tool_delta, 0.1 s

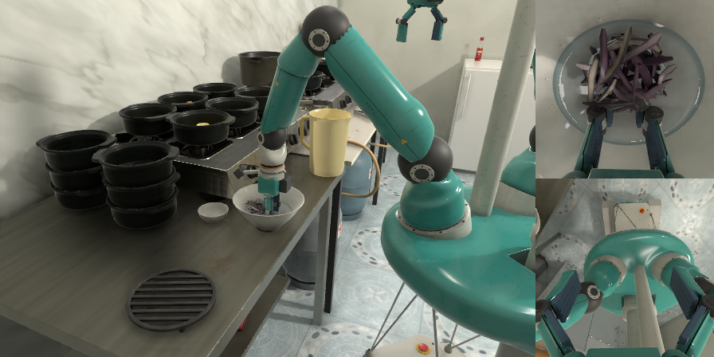R 381 102 1046, 0 100 0, 94 0 35, 96. L 9 538 912, 0 100 0, 42 0 91, 21. Camera 566, 0 42 91, 100 0 0

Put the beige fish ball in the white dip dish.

L500499496500500500500
